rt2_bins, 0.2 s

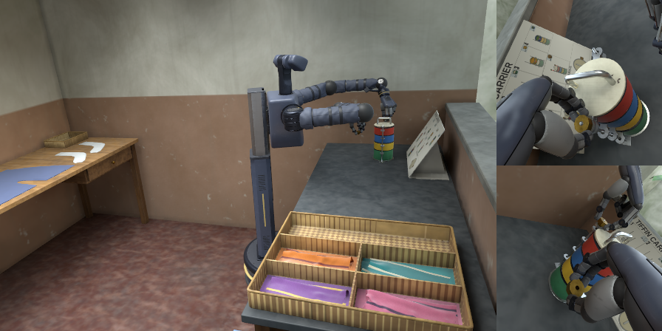R 470 114 962, 22 11 -97, 87 42 25, 16, tips 15 31 124, 24 62 125, 5 62 124, -10 43 56, -22 42 51. L 652 186 1005, -1 -1 -100, -16 99 -1, 18, tips 15 -29 124, 23 -62 125, 7 -61 125, -10 -43 56, -22 -42 51. Base. Camera -105 -2141 1630, -4 94 -34, 100 1 -8

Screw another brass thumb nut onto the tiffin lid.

0 128 128 128 128 128 128 252 128 128 128 128 128 128 128 128 128 128 128 128 128 128 128 128 128 127 128 128 83 248 128 128 128 128 128 128 128 128 128 128 128 128 128 128 128 128 128 128
